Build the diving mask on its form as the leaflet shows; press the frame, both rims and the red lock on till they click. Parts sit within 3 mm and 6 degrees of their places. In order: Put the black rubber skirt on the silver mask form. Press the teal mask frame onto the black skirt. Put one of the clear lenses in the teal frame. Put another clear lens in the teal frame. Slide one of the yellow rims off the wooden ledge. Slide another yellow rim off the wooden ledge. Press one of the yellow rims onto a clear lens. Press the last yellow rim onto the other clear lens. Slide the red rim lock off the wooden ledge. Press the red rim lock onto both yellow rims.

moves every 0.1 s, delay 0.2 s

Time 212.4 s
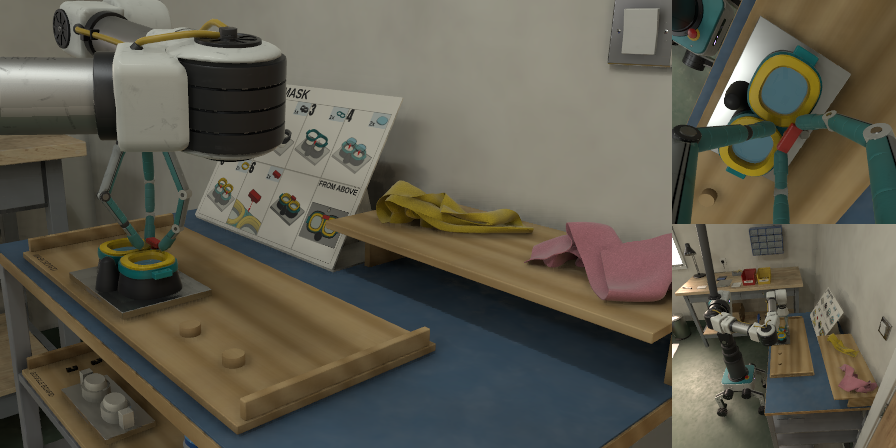C516 R439578480501600500576499565028t500483697i521508699m479508699e478518401

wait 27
R499500501
R498500500
R498500500
R498500500
R499501500500500501500
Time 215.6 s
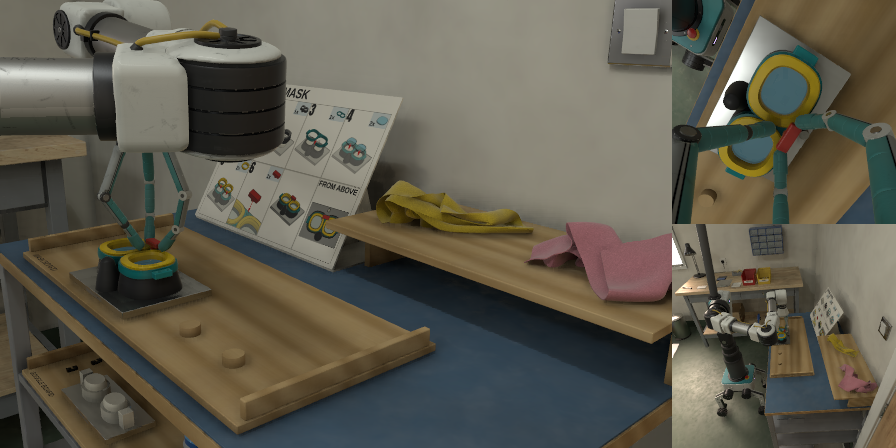C516 R439578480501600500576499565028t500483697i521508699m479508699e478519401

hold
hold
R498501500
hold
hold
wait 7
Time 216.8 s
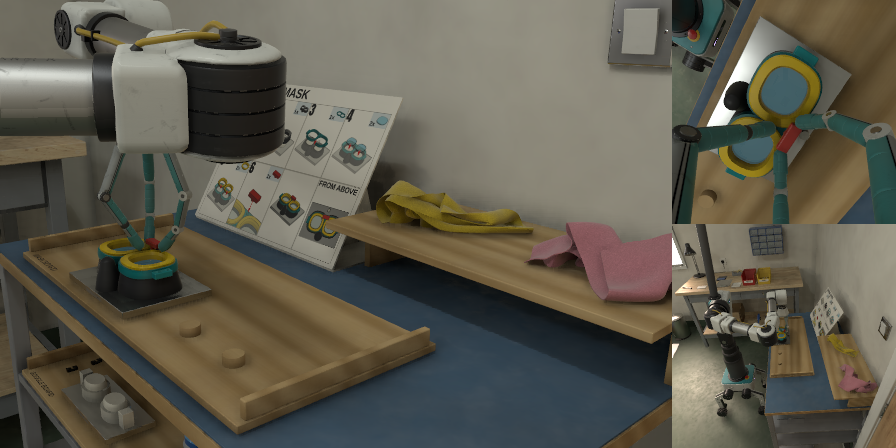C516 R439578480500600500576500565028t500483697i521508699m479508699e478519400

R498500500t500499500i491499498m509499498
R497499499i492500498m508500498
Rt500498501i493500499m507500499
Rt500498501i494501499m506500499
R498499500m506500499
hold
Rt500499500i494500499
Rm506500499
